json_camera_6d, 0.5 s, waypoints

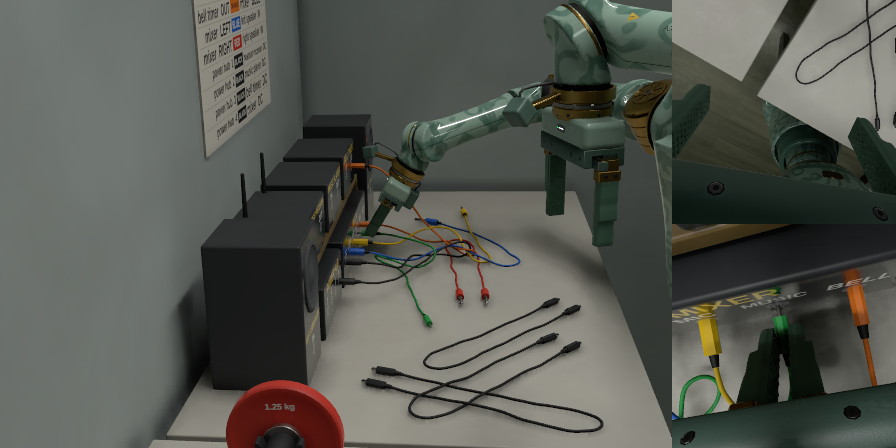R 73 10 1884, -48 82 33, 14 -30 94, 10. L 274 -6 1057, 4 95 30, -20 -29 94, 110. Base. Camera 622, -4 -95 -30
{"right": {"position": [0.073, 0.010, 1.884], "rotation": [-0.869, -0.494, -0.032, 0.136, -0.300, 0.944], "gripper": 0.010}, "left": {"position": [0.274, -0.006, 1.057], "rotation": [-0.978, 0.098, -0.184, -0.205, -0.287, 0.936], "gripper": 0.110}, "base": [0.000, 0.000, 0.000]}

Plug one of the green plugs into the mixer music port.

{"right": {"position": [0.060, 0.009, 1.886], "rotation": [-0.866, -0.498, -0.033, 0.136, -0.299, 0.944], "gripper": 0.000}, "left": {"position": [0.273, -0.005, 1.057], "rotation": [-0.978, 0.099, -0.184, -0.205, -0.287, 0.936], "gripper": 0.110}, "base": [0.000, 0.000, 0.000]}
